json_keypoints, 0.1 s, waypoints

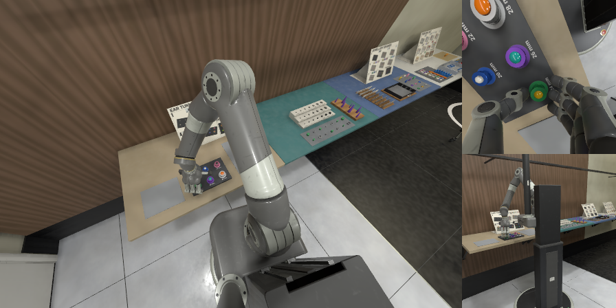R 418 223 45, 0 0 -100, -94 34 0, 37, tips 0 -32 176, 30 30 178, 0 29 179, -30 29 178. Base. Camera 10 137 871, 55 -16 -82, -28 -96 0
{"arm": {"points": [417.6, 223.1, 164.6, 444.5, 213.1, 44.6, 390.7, 232.7, 44.6], "thumb": [0.0, -31.5, 175.8], "index": [30.3, 29.7, 178.2], "middle": [0.0, 29.1, 178.6], "ring": [-30.3, 29.3, 178.0]}, "base": [0.0, 0.0, 0.000]}

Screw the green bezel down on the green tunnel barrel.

{"arm": {"points": [418.6, 222.9, 165.5, 441.1, 213.1, 45.5, 396.1, 232.4, 45.5], "thumb": [0.0, -26.5, 175.8], "index": [30.3, 24.7, 178.2], "middle": [0.0, 23.1, 178.6], "ring": [-30.3, 24.3, 178.0]}, "base": [0.0, 0.0, 0.001]}
